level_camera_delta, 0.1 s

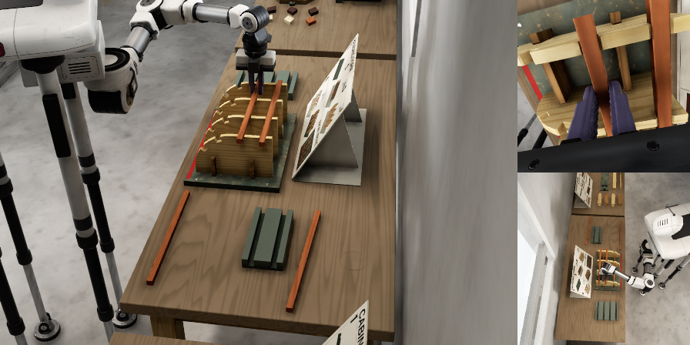R -36 972 1774, -1 100 0, 99 1 -17, 14. Base. Camera 1125, -2 58 81, 100 3 0

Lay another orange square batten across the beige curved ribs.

R500508499500500500486 B500500500
